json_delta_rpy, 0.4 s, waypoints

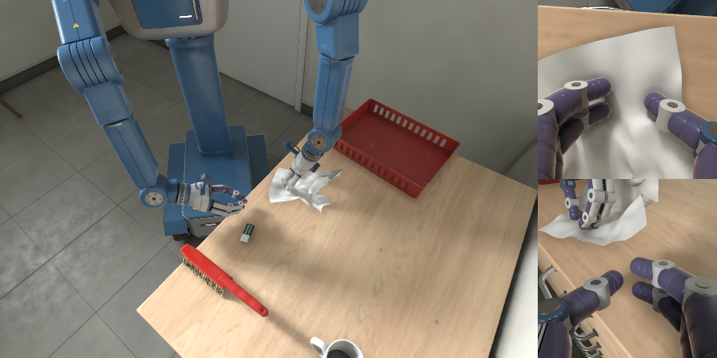R 503 119 58, 0 91 -40, 99 5 13, 6, tips 0 -12 145, 12 11 147, -12 11 147. L 421 284 20, -13 -32 -94, -74 66 -12, 28, tips 0 23 145, 12 -22 147, -12 -22 146. Camera 996 153 799, -60 6 -80, 13 99 -2

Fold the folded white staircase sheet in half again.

{"right": {"position": {"x": 0.2, "y": 0.2, "z": -0.4}, "thumb": {"thumb_x": 0.0, "thumb_y": 0.5, "thumb_z": 0.3}, "index": {"index_x": 0.0, "index_y": 0.1, "index_z": 0.1}, "middle": {"middle_x": 0.0, "middle_y": -0.3, "middle_z": -0.1}}, "left": {"position": {"x": 5.8, "y": -4.4, "z": -5.1}, "rotation": {"roll": 0.1, "pitch": -0.3, "yaw": 3.2}, "grip": 0.20, "thumb": {"thumb_x": 0.0, "thumb_y": -1.6, "thumb_z": -0.2}, "index": {"index_x": 0.0, "index_y": 2.0, "index_z": 0.0}, "middle": {"middle_x": 0.0, "middle_y": 2.3, "middle_z": -0.1}}}
